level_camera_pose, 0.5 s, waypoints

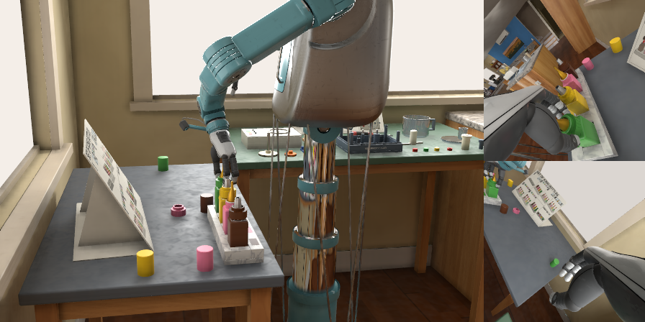R -55 310 2113, 0 100 0, -87 0 -49, 35, tips 16 22 124, 21 72 126, 4 72 125. L -47 464 1481, 0 100 0, -50 0 87, 36, tips 14 -17 124, 22 -68 125, 4 -68 125. Base. Camera 588, 0 26 96, 100 -1 0
R486578778500600500413500451035t500500500i500500500m500500500 L488616620500600500450500587036t500500500i500500500m500500500 B500500500

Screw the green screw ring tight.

R486578778500600500413499451035t500499500 L488616620500600500440500580045t501505500i500493500m500494500
